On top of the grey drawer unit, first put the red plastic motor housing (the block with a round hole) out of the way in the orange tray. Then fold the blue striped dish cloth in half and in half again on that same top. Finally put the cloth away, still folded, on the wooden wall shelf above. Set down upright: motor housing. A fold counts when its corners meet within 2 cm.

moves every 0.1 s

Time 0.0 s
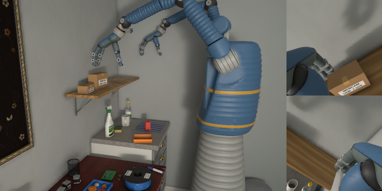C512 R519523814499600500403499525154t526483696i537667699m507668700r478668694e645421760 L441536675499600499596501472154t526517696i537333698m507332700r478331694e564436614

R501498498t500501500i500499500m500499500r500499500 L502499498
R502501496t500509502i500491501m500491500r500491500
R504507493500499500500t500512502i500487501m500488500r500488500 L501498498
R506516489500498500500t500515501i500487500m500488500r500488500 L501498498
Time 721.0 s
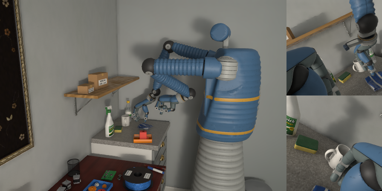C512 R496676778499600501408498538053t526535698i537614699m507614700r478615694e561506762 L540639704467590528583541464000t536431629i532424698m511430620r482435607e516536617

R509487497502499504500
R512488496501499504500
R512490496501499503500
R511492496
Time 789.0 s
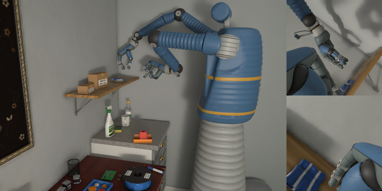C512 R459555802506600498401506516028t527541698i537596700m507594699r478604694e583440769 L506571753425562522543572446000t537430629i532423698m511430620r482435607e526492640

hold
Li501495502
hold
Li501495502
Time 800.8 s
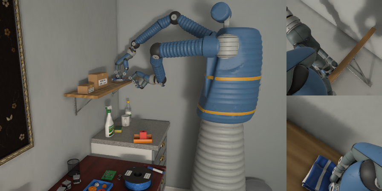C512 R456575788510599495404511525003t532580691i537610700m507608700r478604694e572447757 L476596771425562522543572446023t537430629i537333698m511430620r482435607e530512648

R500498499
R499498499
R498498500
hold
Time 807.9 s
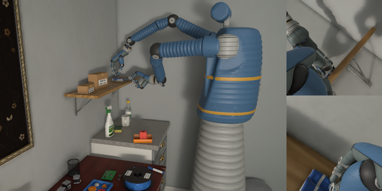C512 R446568789510599495404511525003t532580691i537610700m507607700r478604694e568453757 L476596771425562522543572446023t537430629i537332698m511430620r482435607e530512647

R502506498
R502508498
R502508498
R502507498
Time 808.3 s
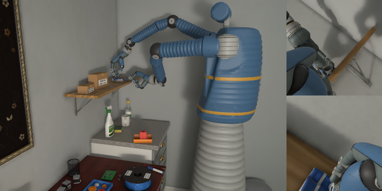C512 R446571789510599495404511525003t532580691i537610700m507607700r478604694e568455757 L476596771425562522543572446023t537430629i537332698m511430620r482435607e530512647

R502505498
R502503497
R503501497
R504500497
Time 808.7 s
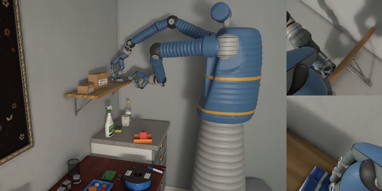C512 R446574789510599495404511525003t532580691i537610700m507607700r478604694e567455757 L476596771425562522543572446023t537430629i537332698m511430620r482435607e530512647

R505499497
R505498498
R505498497
R504497497
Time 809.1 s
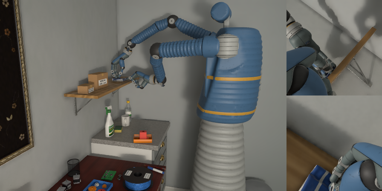C512 R447574789510599495404511525003t532580691i537610700m507607700r478604694e568454757 L476596771425562522543572446023t537430629i537332698m511430620r482435607e530512647

hold
R503497498
hold
hold
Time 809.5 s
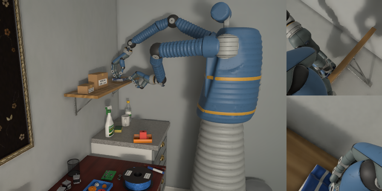C512 R448574789510599495404511525003t532580691i537610700m507607700r478604694e568454757 L476596771425562522543572446023t537430629i537332698m511430620r482435607e530512647

hold
hold
R501494498
R501489498
R501483498
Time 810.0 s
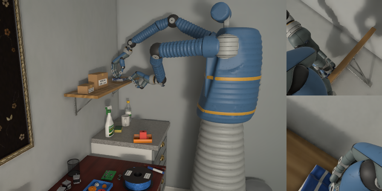C512 R447572789510599495404511525003t532580691i537610700m507607700r478604694e568453757 L476596771425562522543572446023t537430629i537332698m511430620r482435607e530512647

R502480498
R503483498500497501500
R504486499499494503500
R505490500499491504500
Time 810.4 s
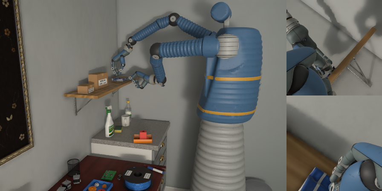C512 R448567789508600496403509521003t532580691i537610700m507607700r478604694e570450758 L476596771425562523543572446023t537430629i537332698m511430620r482435607e530512648

R507492502498490504500
R508494503498490504500
R509493504498491504500
R510493505498491504500
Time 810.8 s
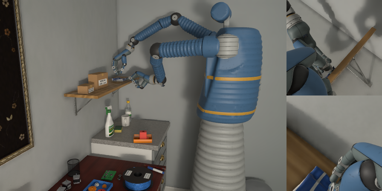C512 R450565791504600495401505510003t532580691i537610700m507607700r478604694e575448767 L476596771425562522543572446023t537430629i537332698m511430620r482435607e530512647

R511494505498491504500
R513495507498491504500
R515496507498491504500
R515496508498491504500
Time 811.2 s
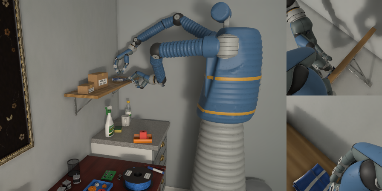C512 R453564793500600494400500499003t532580691i537610700m507607700r478604694e582448778 L476596771425562523543572446023t537430629i537332698m511430620r482435607e530512647

R513497508498492504500
R511497507498494503500
R508498504498496502500
R506498501
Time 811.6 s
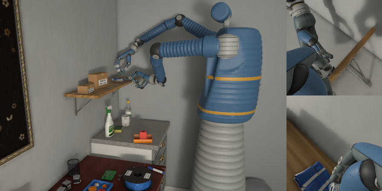C512 R456564796497600492400496491003t532580691i537610700m507607700r478604694e588449787 L476596771425562522543572446023t537430629i537332698m511430620r482435607e530512647

hold
hold
hold
hold
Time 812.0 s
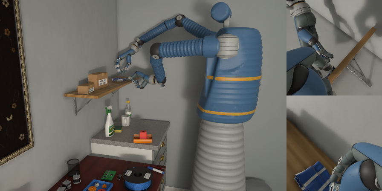C512 R457564796497600492400496491003t532580691i537610700m507607700r478604694e588449788 L476596771425562522543572446023t537430629i537332698m511430620r482435607e529512647

Rt501500500i500501500
Rt519506499i501517502m500509503r500501500
Rt551524486i503557496m499545507r499519504
Rt564545466i506587478m500594493r496568500
Rt547560446i508591456m501612467r494594484
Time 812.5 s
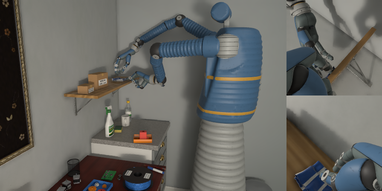C512 R457564796497600492400496491025t571595685i539652700m506640707r477618697e588450789 L476596771425562522543572446023t537430629i537332698m511430620r482435607e530512647

Rt507562440i506551468m502575466r494596459
Rt491541460i503521482
Rt497516481i501509491m500514487r499516488
Rt505494503i495491510m499499500r499502498
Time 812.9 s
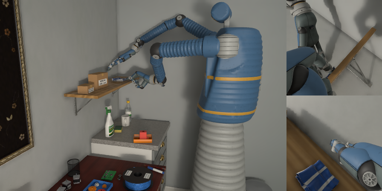C512 R458565796497600491400496491038t596663619i546722661m508733675r471720667e588450789 L476596771425562523543572446023t537430629i537332698m511430620r482435607e530512647

Rt501475517i485442538m498437526r500470517
Rt483455524i486389545m500364504r506390517
Rt462440513i492383524m503355447r510354463
Rt446434492i500414500m504413421r509393422
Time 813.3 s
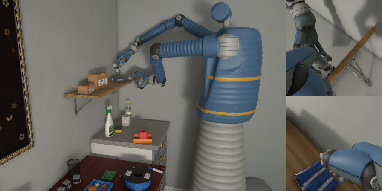C512 R456564796498600492400497491000t579618642i530619706m508595674r477603679e587450788 L476596771425562522543572446023t537430629i537332698m511430620r482435607e530512647

Rt460454487i502459493r505460433
Rt478477490i501486496m501498484
R501498498t492496496m500500496r500499490 L501498498
Rt498498499i500497499r500501494
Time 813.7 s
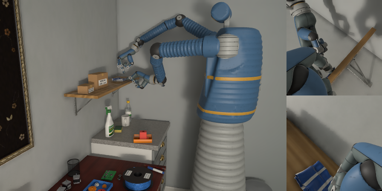C512 R457564796497600492400496491000t539573630i532578699m511570621r482564610e588449788 L476596771425562522543572446023t537430629i537332698m511430620r482435607e530512647

Rt498498499i500496499
Ri500497499 L501498498
hold
Ri500500501
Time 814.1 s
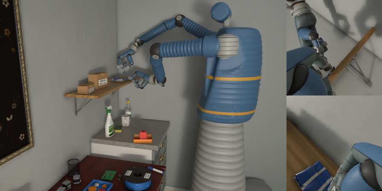C512 R456564796497600492400496491000t537571629i532575698m511570620r482565607e588450788 L476596771425562522543572446023t537430629i537332698m511430620r482435607e530512647

R503501498
R504506497i500501500 L501498498
R505512496
R506515495
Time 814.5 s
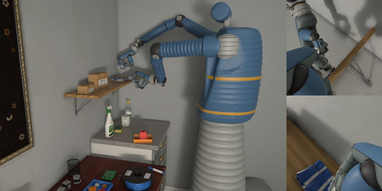C512 R457566796497600492400496491000t537570629i532577698m511570620r482565607e588450789 L476596771425562522543572446023t537430629i537332698m511430620r482435607e530512647

R506515495i500501500
R506515495
R505512496
R504510496
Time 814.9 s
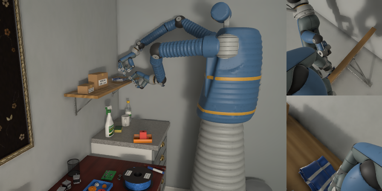C512 R459572795497600492400496491000t537570629i532576698m511570620r482565607e588452790 L476596771425562522543572446023t537430629i537332698m511430620r482435607e529512647

R502507498
R501506498
R500505499
R500504498
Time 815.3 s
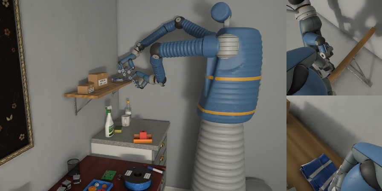C512 R459575795497600492400496491000t537570629i532576698m511570620r482565607e587454791 L476596771425562522543572446023t537430629i537332698m511430620r482435607e529512647

R500502498
R501501498
R501499498
hold
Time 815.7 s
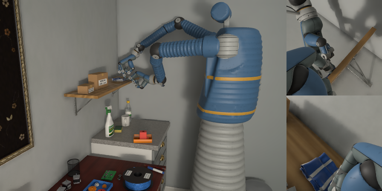C512 R458576795497600492400496491000t537570629i532576698m511570620r482565607e587455791 L476596771425562522543572446023t537430629i537332698m511430620r482435607e529512647

hold
R501499498
hold
R501500499 L501499498
hold
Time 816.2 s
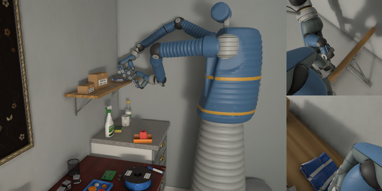C512 R458577795497600492400496491000t537570629i532576698m511570620r482565607e586455791 L476596771425562522543572446023t537430629i537332698m511430620r482435607e530512647

R501499499
hold
Ri499502501
R501498498
hold
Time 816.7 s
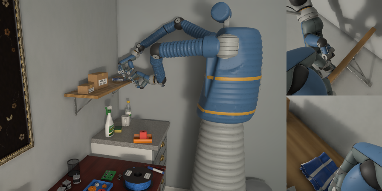C512 R458577795497600492400496491000t537570629i532577698m511570620r482565607e586455791 L476596771425562522543572446023t537430629i537332698m511430620r482435607e530512647

Ri500501500
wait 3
R502498498i499502501
R503498498
hold
R504498498
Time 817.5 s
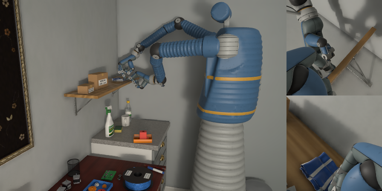C512 R458577795497600492400496491000t537571629i531578699m511570620r482565607e587455791 L476596771425562522543572446023t537430629i537332698m511430620r482435607e530512647

Ri500499500
hold
R503499498
Ri500499500
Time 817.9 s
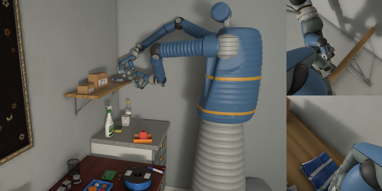C512 R459577795497600492400496491000t537570629i532578699m511570620r482565607e587455791 L476596771425562522543572446023t537430629i537332698m511430620r482435607e530512647

Ri500499500
hold
Ri500498499
hold
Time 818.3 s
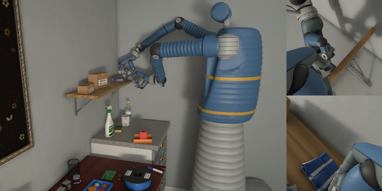C512 R459577795497600492400496491000t537570629i532577699m511570620r482565607e587455792 L476596771425562523543572446023t537430629i537332698m511430620r482435607e530512647

hold
R502497497
R503497497
Ri500501500
R504498498
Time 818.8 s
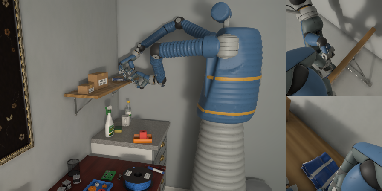C512 R460577795497600492400496491000t537570629i532576698m511570620r482565607e587454792 L476596771425562523543572446023t537430629i537332698m511430620r482435607e530512647

hold
R504498499i500501501
R504498498
hold
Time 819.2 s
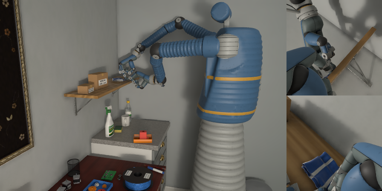C512 R460577795497600492400496491000t537570629i532577698m511570620r482565607e588454792 L476596771425562522543572446023t537430629i537332698m511430620r482435607e530512647

hold
Ri500499500
Ri500498500
hold
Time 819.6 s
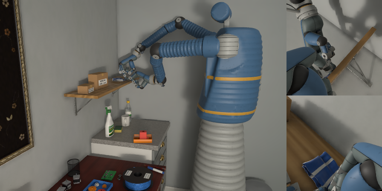C512 R461577795497600492400496491000t537571629i532577698m511570620r482565607e588454792 L476596771425562522543572446023t537430629i537332698m511430620r482435607e530512647

hold
Ri500498499
Ri499500500
R502497498
Ri500501501
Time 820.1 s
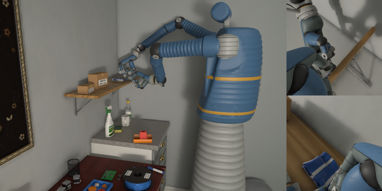C512 R461577795497600492400496491000t537571629i532577698m511570620r482565607e588454792 L476596771425562522543572446023t537430629i537332698m511430620r482435607e530512647

R501495498
R501494497
R501492497
R501490498
